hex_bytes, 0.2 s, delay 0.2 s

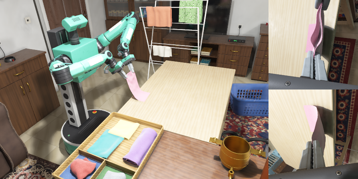R -113 707 1402, 59 80 0, -74 55 39, 2. L -63 712 1496, 30 77 -57, -73 57 38, 2. Base. Camera 1668, -3 51 86, 100 7 0

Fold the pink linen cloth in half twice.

7BC7B971279680381DF9D8577A270B78D7F77DBFAB800800800
